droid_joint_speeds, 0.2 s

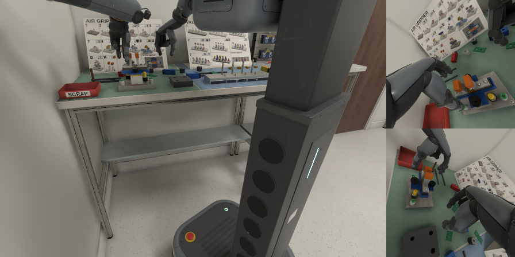R joints 91 61 -96 111 -117 43 -123, 509 -30 986, 0 1 -100, 88 48 1, 21, tips 17 21 124, 26 72 125, 6 44 75, -13 40 67. L joints 50 69 -68 126 34 -65 69, 548 145 977, 2 6 -100, -98 17 -1, 80, tips 17 2 124, 28 -94 125, 6 -95 125, -13 -41 66. Torso joints 710. Base. Camera -278 454 1104, 68 -55 -48, -63 -78 1

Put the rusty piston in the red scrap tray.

[-0.01, 0.00, 0.00, 0.00, -0.02, 0.00, 0.01, 0.78, 0.000, 0.000, 0.000, 0.000, 0.000, 0.000, 0.000, 0.000, 0.000, 0.000, 0.000, 0.000, -0.01, 0.13, -0.01, -0.59, 0.19, 0.74, -0.42, 0.37, 0.000, -0.024, -0.001, -0.004, 0.033, 0.001, 0.000, 0.040, 0.000, 0.000, 0.000, 0.000, 0.005, 0.000, 0.000, 0.00]
